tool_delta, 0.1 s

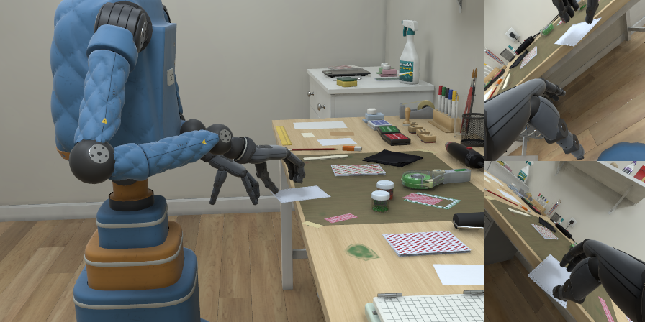R 88 432 1390, 38 91 16, 84 -41 35, 40, tips 17 18 124, 26 75 125, 6 75 125, -15 76 121. L -42 527 1547, 0 100 0, -100 0 -1, 96, tips 17 13 122, 29 -106 123, 6 -107 125, -18 -107 121. Camera 1222, -1 26 97, 100 4 0

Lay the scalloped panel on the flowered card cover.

R499479503482500500499t500500500i500500500m500500500r500500500 L500500500500500500500
